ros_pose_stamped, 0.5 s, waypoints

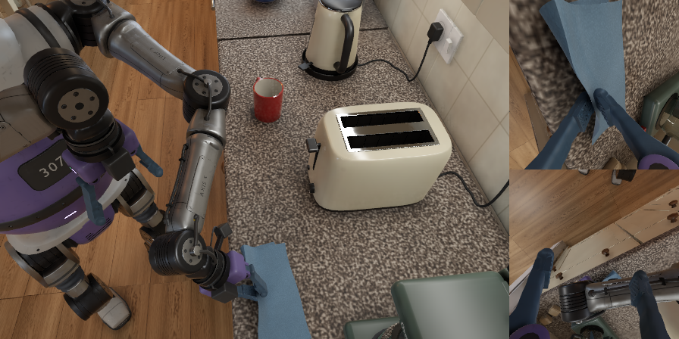R 444 34 253, 0 0 -100, 0 100 0, 100. L 657 97 24, 48 35 -80, 45 68 57, 2. Camera 794 -61 713, -39 45 -81, 77 64 -1
right_pose: {position: {x: 0.4439, y: 0.0335, z: 0.2525}, orientation: {x: 0.000, y: 1.000, z: 0.000, w: 0.000}}
right_gripper: {position: 0.1000}
left_pose: {position: {x: 0.6573, y: 0.0970, z: 0.0245}, orientation: {x: 0.304, y: 0.899, z: 0.256, w: 0.182}}
left_gripper: {position: 0.0022}

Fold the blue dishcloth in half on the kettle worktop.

left_pose: {position: {x: 0.6573, y: 0.0969, z: 0.0244}, orientation: {x: 0.304, y: 0.899, z: 0.256, w: 0.182}}
left_gripper: {position: 0.0045}
